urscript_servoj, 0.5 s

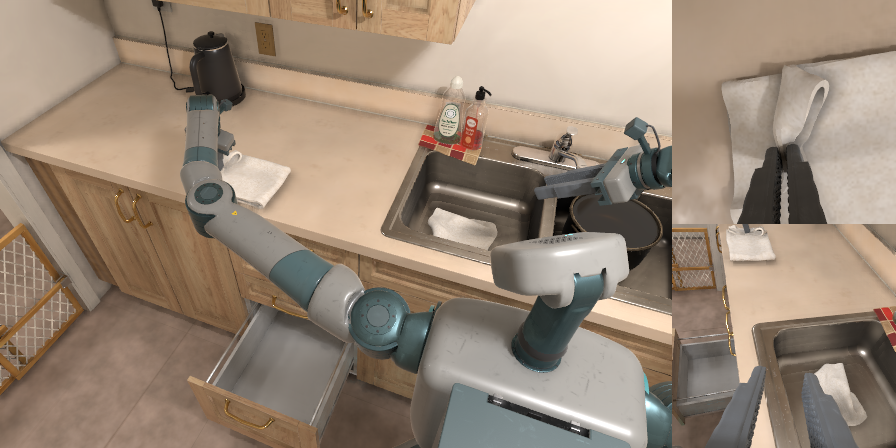R joints 132 43 -92 128 -67 44 22, 445 16 1207, 26 72 -64, 94 -34 0, 36. L joints 111 78 -105 48 86 -78 -30, 531 905 952, 26 22 -94, 3 -98 -22, 7. Torso joints 605. Camera -374 130 1834, 65 28 -71, 38 -93 -2
servoj([2.2989, 0.7441, -1.6126, 2.2366, -1.1700, 0.7600, 0.3888]) # right
rq_move(184) # right
servoj([1.9336, 1.3527, -1.8245, 0.8359, 1.5012, -1.3533, -0.5232]) # left
rq_move(241) # left
set_torso([0.605])

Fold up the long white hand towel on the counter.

servoj([1.9260, 1.3356, -1.8216, 0.7897, 1.5120, -1.3508, -0.5531]) # left
rq_move(175) # left
